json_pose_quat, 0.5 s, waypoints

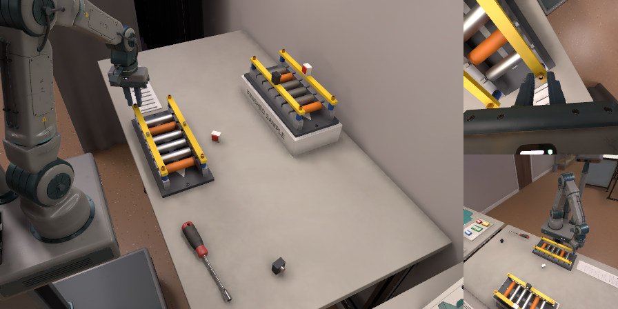R 342 294 103, 0 0 -100, -88 48 0, 19. Base. Camera 234 -697 843, 29 63 -72, 91 -41 1
{"arm": {"position": [0.342, 0.294, 0.103], "rotation": [0.000, 0.511, -0.860, 0.001], "gripper": 0.019}, "base": [0.000, 0.000, 0.000]}

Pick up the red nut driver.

{"arm": {"position": [0.340, 0.294, 0.214]}}
